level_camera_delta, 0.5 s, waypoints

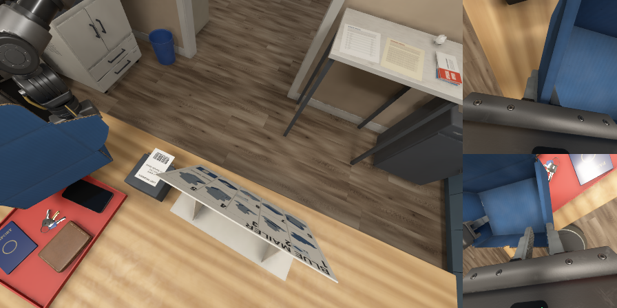R -610 469 186, 33 94 -4, -73 23 -65, 24. L -399 579 314, 13 98 -16, -79 1 -62, 9. Base. Camera 677, 6 90 42, 100 -7 0

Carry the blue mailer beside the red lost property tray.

R500500500500501500500 L500499499500501500492 B511501647
